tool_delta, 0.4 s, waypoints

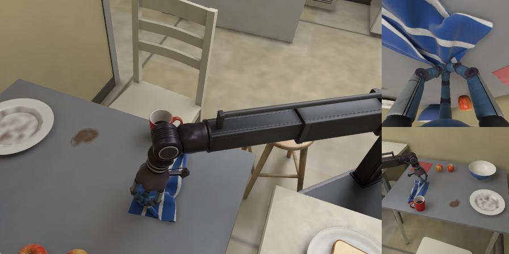R -91 852 501, -25 97 -6, -25 -12 -96, 1, tips 0 -6 148, 9 6 147, -8 5 147. Camera 897, 4 73 68, 100 -5 0

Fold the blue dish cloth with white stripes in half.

R498498509514527496503t500516492i484489489m518489488
